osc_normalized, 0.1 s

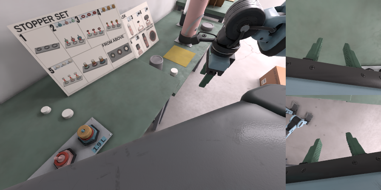R 377 -349 119, 0 0 -100, 78 -63 0, 60. L 395 524 129, 0 -1 -100, 32 -95 1, 51. Base. Camera 175 -24 458, 51 -18 -84, -34 -94 0

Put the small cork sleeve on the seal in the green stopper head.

[0.000, 0.000, 0.000, 0.000, 0.000, 0.000, -0.09, 0.018, 0.147, -0.006, -0.003, -0.001, 0.027, 0.08, 0.000, 0.000, 0.000]
